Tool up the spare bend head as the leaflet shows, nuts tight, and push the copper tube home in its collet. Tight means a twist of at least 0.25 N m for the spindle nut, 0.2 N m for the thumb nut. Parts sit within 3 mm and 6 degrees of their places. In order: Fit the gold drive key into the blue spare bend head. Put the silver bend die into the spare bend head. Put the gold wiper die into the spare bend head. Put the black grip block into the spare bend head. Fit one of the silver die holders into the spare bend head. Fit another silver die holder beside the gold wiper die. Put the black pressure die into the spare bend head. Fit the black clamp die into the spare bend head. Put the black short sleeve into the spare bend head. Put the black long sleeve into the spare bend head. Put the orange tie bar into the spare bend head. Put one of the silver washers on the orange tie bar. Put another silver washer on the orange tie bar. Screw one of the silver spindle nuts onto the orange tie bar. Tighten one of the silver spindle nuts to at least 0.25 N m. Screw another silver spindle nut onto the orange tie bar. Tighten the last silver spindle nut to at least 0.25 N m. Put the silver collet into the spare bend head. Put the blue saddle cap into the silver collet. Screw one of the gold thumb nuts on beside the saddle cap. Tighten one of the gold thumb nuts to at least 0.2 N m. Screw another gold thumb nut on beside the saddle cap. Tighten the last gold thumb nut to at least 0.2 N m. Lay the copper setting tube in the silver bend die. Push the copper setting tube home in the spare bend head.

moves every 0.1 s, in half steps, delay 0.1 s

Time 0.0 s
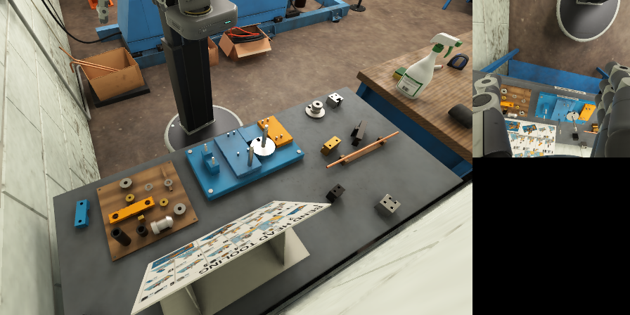C554 R423584452500600500578500562152t500408676i530590678m500590678r470590678e447498546

hold
B500500496
B500500487
B500500474
R498500501 B500500461
B500500450
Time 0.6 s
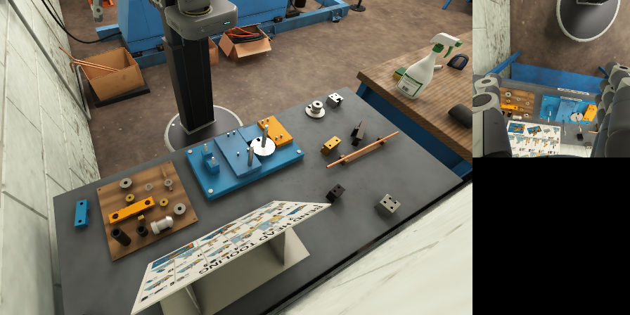C554 R415584454500600500583500556152t500408676i530590678m500590678r470590678e446498547

R498500501 B500500441
B500500434
B500500429
B500500426
B500500426
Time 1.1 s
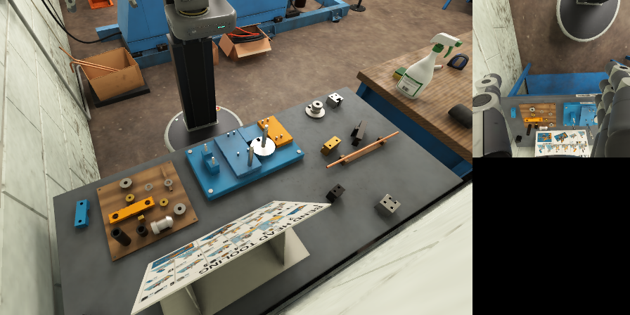C554 R391584466500600500594500533152t500408676i530590678m500590678r470590678e444498548

B500500429
B500500433
B500500440
B500500449
B500500460
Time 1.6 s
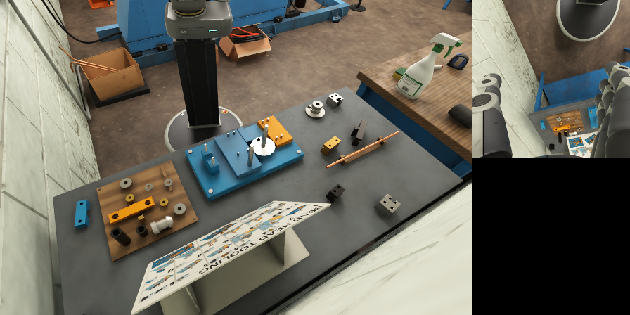C554 R371584484500600500600500509152t500408676i530590678m500590678r470590678e443498550

B500500471
B500500484
R501500497 B503500495
B511500501
B524500501
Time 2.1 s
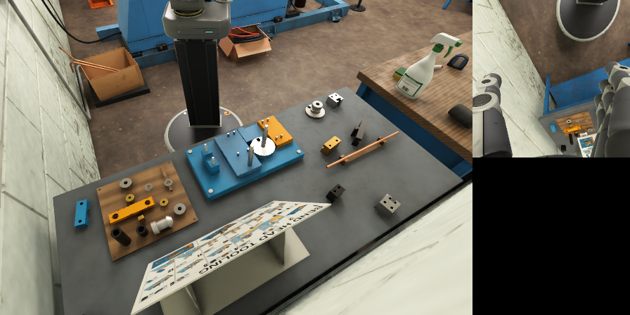C554 R368583487500600499600500503152t500408676i530590678m500590678r470590678e443498548

B537500501
B548500501
R501500497 B555500500
B559500500
B559500500
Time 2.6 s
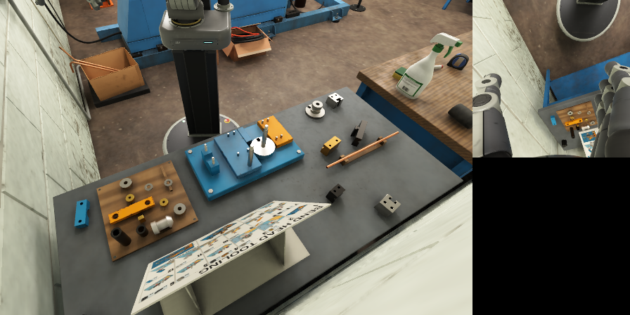C554 R369583459500600500600500503152t500408676i530590678m500590678r470590678e444498521

B556500500
B551500500
B543500500
B531500500
B518500500
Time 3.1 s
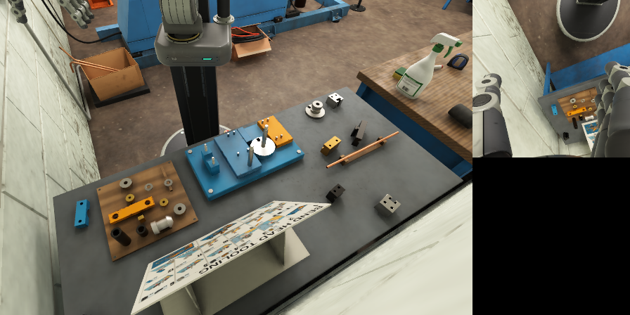C554 R370584433500600500600500503152t500408676i530590678m500590678r470590678e445498495

B506500502
B500500512
B499500527
B500500542
R503500496 B500500553
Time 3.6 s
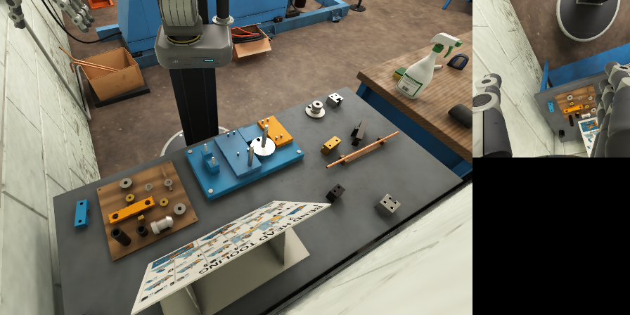C554 R375584426500600500599500511152t500408676i530590678m500590678r470590678e445498493

B500500562
R502500499 B499500568
B500500570
B500500566
R500500500 B500500560
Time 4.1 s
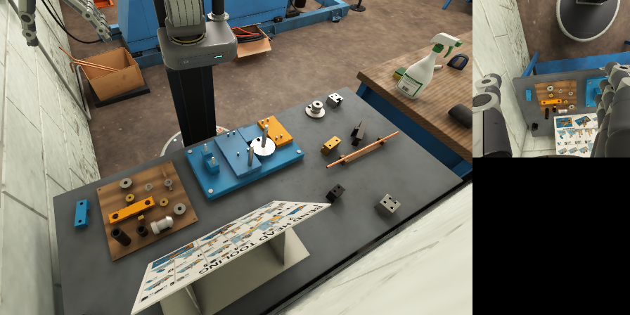C554 R396584408500600500593500536152t500408676i530590678m500590678r470590678e446498492

B500500550
B500500537
R498500501 B500500522
hold
hold
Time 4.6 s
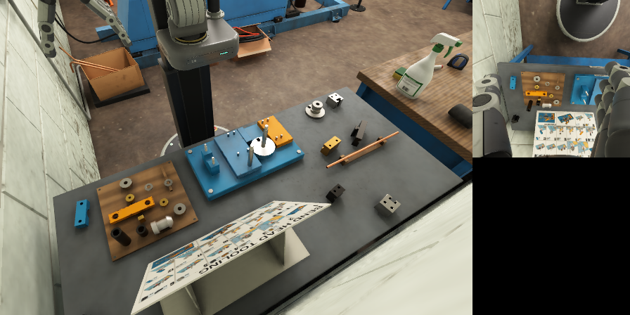C554 R407584402500600500588500547152t500408676i530590678m500590678r470590678e447498491

R498500501
hold
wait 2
Ri500504499r500504499
Ri500514494r500514494
Ri500522488r500522488
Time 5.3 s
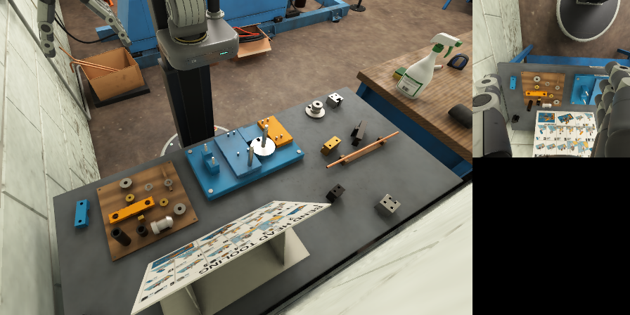C554 R406584402500600500588500547152t500408676i530596676m500590678r470596676e447498491

Ri500520488r500520488
Ri500516489r500516489
Ri500514489r500514489
hold
hold
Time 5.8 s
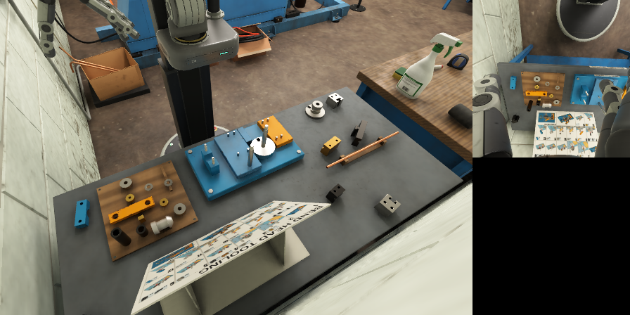C554 R406584402500600500588500547152t500407676i530620661m500590678r470620661e447498491

R507516483t500502500m500499500
R513532461t500510500m500490500
R519548442t500512500i500501499m500488500r500501499
R521558432497502499500t500511499m500489499
R523566427t500509499m500490499
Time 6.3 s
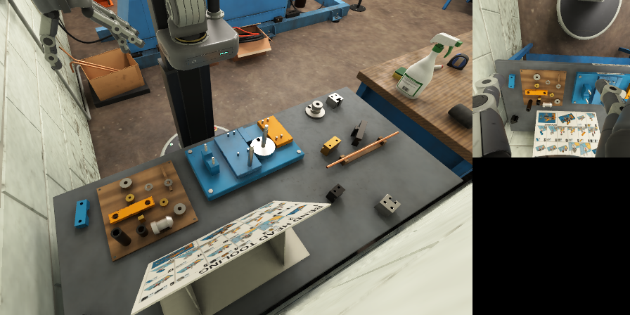C554 R410592393500600500589500547138t500418676i530624657m500579679r470624657e455497475

R524568422496502500500t500507500m500489500
R526570416496502500500t500506500m500488500
R524570417495502498500t500507500m500488500
R523570420t500507500m500488500e506528422
R525570419493502499500t500508500m500488500e484526436
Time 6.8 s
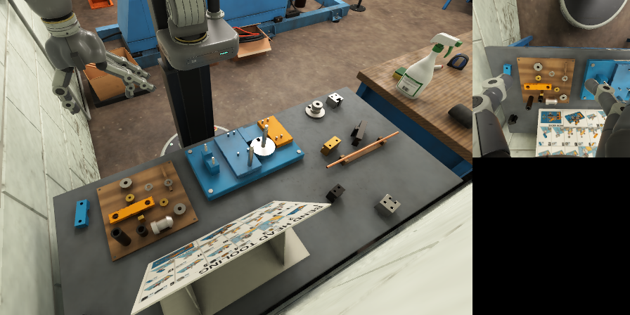C554 R416611371501600499590500544110t500428676i530625657m500562678r470625657e465505446

R525570419t500508499m500488500e484530436
R528568420495502498500t500509500m500488500e484534436
R529568417495502498500t500509500m500488500
R525568419492502497500t500510500m500488500
R525570419t500510500m500488500e493548436
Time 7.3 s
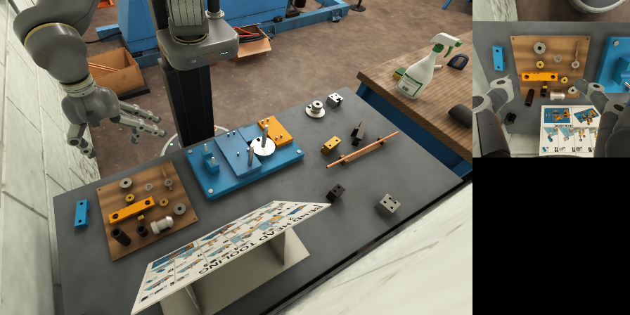C554 R424633346502600495591500542078t500441676i530625657m500542678r470625657e462516426

R527570418495500498500t500510500m500488500e487552437
R525568419495502498500t500510500m500488500
R525564423t500511500m500490500
R522556434t500512500m500495500
R518548448496500500500t500512500m500497500
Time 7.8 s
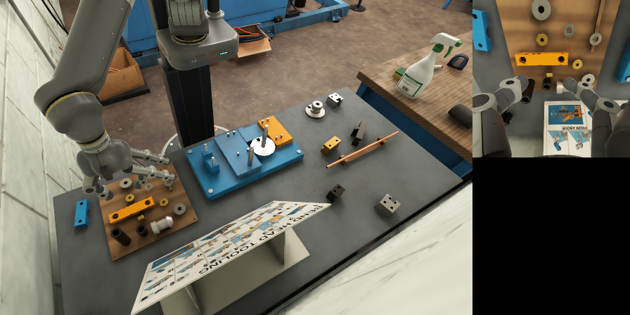C554 R430650327503600494591500541049t500454676i530625657m500527678r470625657e461533409

R512542467t500512500
R507536483t500513500
R502520495t500503499m500495499
R499504498497500499500t500509497i500495504m500484495r500495504
R500498500t500502500i500500501m500499500r500500501
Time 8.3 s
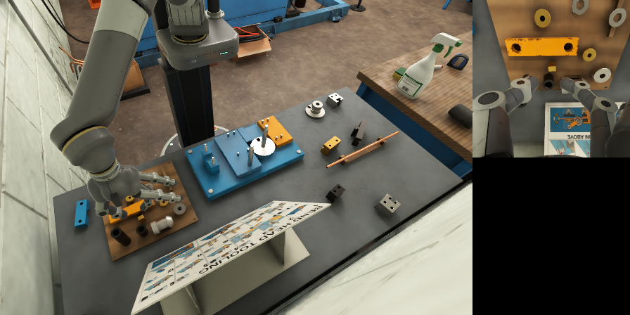C554 R432659320503600493591500541031t500468676i530624657m500523678r470624657e460539404

Rt500509498i500497502m500492497r500497502
Rt500502501i500503498m500509502r500503498
Rm500507502
R503508501500496500500
R503522501500490500500
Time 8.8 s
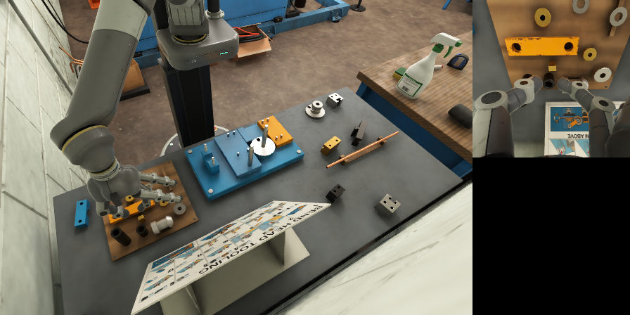C554 R432660320504600492591500542027t500473675i530625656m500523678r470625656e460539404

R503534501500486500500
R504540500500486500500e481516490
R504538500498488501500e479514491
R501534502
R503526501
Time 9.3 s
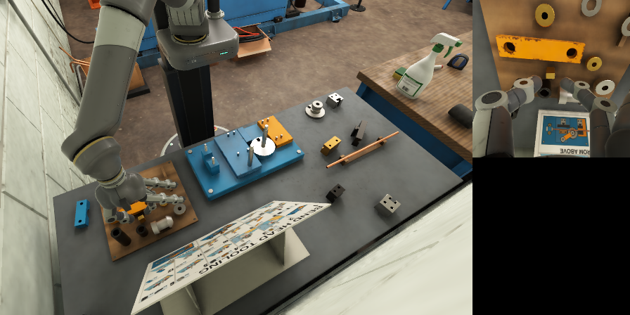C554 R433669320504600492585501552028t500473676i530625657m500524678r470625657e456543402

R502520499
R500512500
hold
R498500501
hold
